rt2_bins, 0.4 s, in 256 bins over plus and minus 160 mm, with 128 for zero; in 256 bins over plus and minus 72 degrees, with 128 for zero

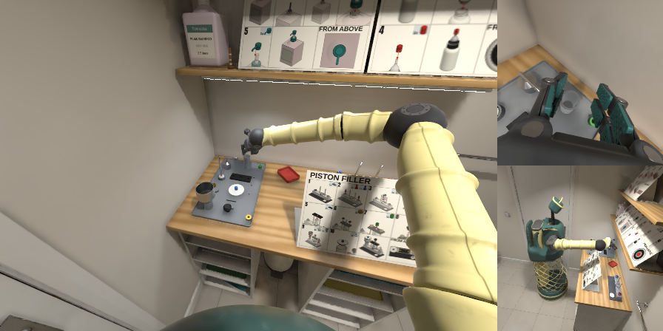R 949 22 136, 69 20 -69, 28 -96 0, 54. Base. Camera 137 2 642, 79 2 -61, 3 -100 0

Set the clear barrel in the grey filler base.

0 132 137 125 129 127 128 133 128 128 128
